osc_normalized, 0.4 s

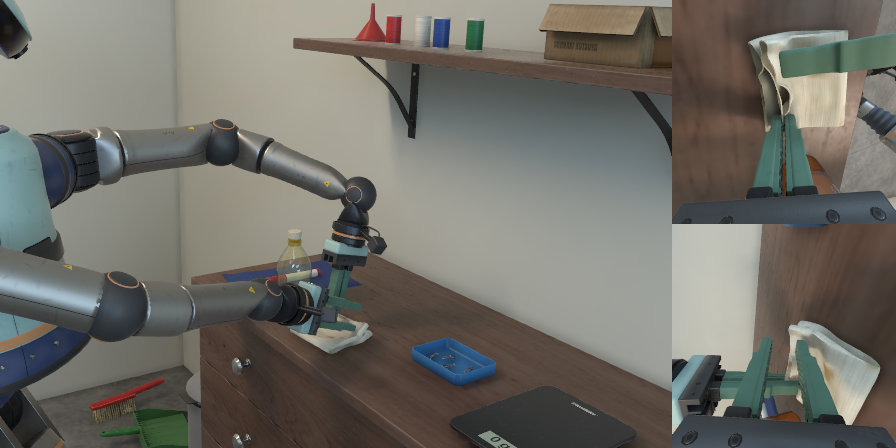R 529 326 45, 51 77 -38, -20 -32 -92, 26. L 484 376 25, -14 -21 -97, -58 -78 25, 3. Camera 727 -935 581, -17 95 -28, 98 19 3

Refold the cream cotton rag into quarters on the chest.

[0.000, 0.000, 0.000, 0.000, 0.000, 0.000, 0.34, 0.002, 0.009, 0.007, 0.000, 0.000, 0.000, 0.66]
